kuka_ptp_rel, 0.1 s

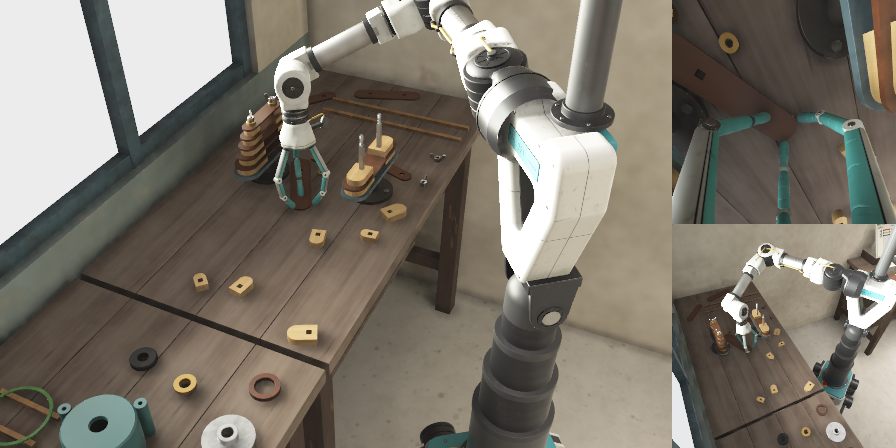R joints 75 96 -98 94 -82 66 84, 348 -535 16, 0 13 -99, -1 99 13, 48, tips 0 -31 200, 26 15 200, -26 15 200. Torso joints 359. Base. Camera 481 841 1051, -12 -77 -63, -98 17 -3

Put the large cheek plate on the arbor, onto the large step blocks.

PTP_REL {A1 0.34, A2 -0.46, A3 -0.39, A4 0.87, A5 -0.57, A6 -0.18, A7 1.46}
GRIP(47.8)
SET_torso({t1 1.0})
